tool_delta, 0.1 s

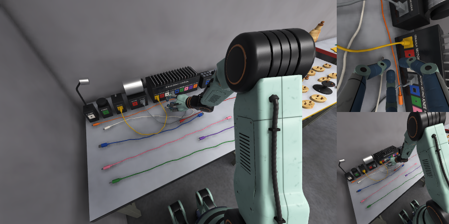R 9 543 554, -64 55 54, 28 -48 83, 17, tips 0 -14 149, 19 10 147, -15 3 147. Base. Camera 593, 0 75 67, 100 0 0

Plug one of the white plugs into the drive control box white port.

R500505498489492504498t500501500i500500500m503503500
